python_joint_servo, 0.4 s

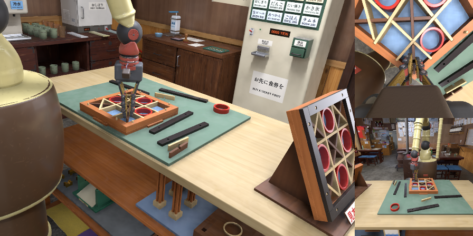R joints 22 1 53 105 1 21 -69, 402 -148 66, 0 1 -100, 71 -70 0, 7. Torso joints 282. Base. Camera -249 -889 507, 71 56 -42, 65 -76 8
arm.servo_j([0.387, 0.012, 0.927, 1.833, 0.026, 0.366, -1.203])
arm.gripper.move(0.007)
torso.move(0.282)
base.move(0.000, 0.000, 0.000)

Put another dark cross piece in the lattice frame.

arm.servo_j([0.387, 0.025, 0.935, 1.826, 0.027, 0.353, -1.203])
arm.gripper.move(0.000)
